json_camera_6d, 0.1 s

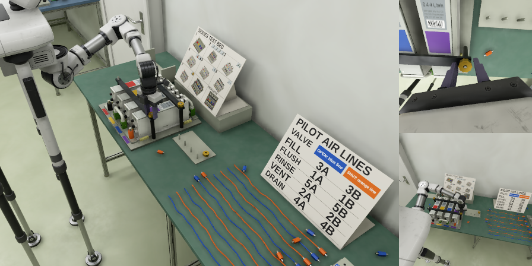R -213 -84 1561, 0 77 64, 75 42 -50, 37. Base. Camera 1082, 1 -77 -64
{"arm": {"position": [-0.213, -0.084, 1.561], "rotation": [0.656, -0.480, 0.582, 0.754, 0.421, -0.504], "gripper": 0.037}, "base": [0.000, 0.000, 0.000]}

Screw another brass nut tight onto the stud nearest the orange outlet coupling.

{"arm": {"position": [-0.212, -0.084, 1.560], "rotation": [0.183, -0.627, 0.757, 0.983, 0.119, -0.138], "gripper": 0.037}, "base": [0.000, 0.000, 0.000]}
